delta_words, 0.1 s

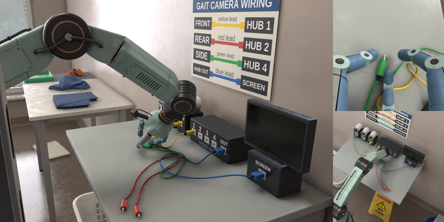R -75 398 972, -49 72 49, 46 -27 85, 36, tips 0 -26 146, 22 13 146, -22 13 146. Base. Camera 427, 0 29 96, 100 0 0

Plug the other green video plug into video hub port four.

R left 1 near 3 tipaway 0 close 1t500500500i500500499m500500500 B500500500
